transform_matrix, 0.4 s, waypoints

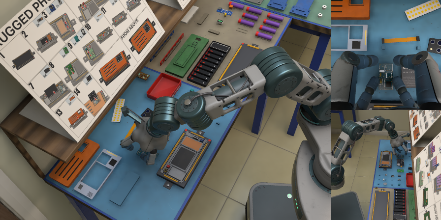R 644 -32 50, 39 -17 -91, -87 -38 -30, 49, tips 0 -34 158, 34 0 158, 0 34 158, -34 0 157. Base. Camera 434 551 1061, 12 -58 -81, -99 -10 -8
matrix: 0.295 -0.874 0.386 0.644 -0.909 -0.382 -0.169 -0.032 0.295 -0.301 -0.907 0.050; gripper: 0.049; thumb: 0.000 -0.034 0.158; index: 0.034 0.000 0.158; middle: 0.000 0.034 0.158; ring: -0.034 0.000 0.157
base: 0.000 0.000 0.000

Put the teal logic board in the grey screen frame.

matrix: 0.295 -0.874 0.387 0.645 -0.909 -0.381 -0.169 -0.033 0.295 -0.302 -0.906 0.036; thumb: 0.000 -0.033 0.158; index: 0.033 0.000 0.158; middle: 0.000 0.033 0.158; ring: -0.033 0.000 0.157
